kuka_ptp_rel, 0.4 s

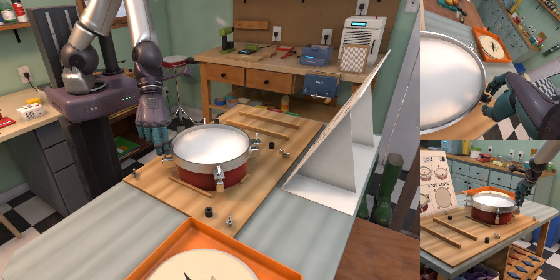R joints -58 36 -57 123 13 10 37, 491 8 99, 0 0 -100, 81 -58 0, 31, tips 14 24 124, 23 70 125, 6 70 125, -10 40 63, -21 39 57. Torso joints 755. Base. Camera 1039 -318 469, -64 58 -50, 69 72 -5

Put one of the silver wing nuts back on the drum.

PTP_REL {A1 -5.19, A2 -3.96, A3 -6.86, A4 0.05, A5 -2.56, A6 4.56, A7 -0.53}
GRIP(31.6)
SET_ring({ring_x 0.0, ring_y -1.0, ring_z 0.5})
SET_little({little_x 0.2, little_y -0.5, little_z 1.1})
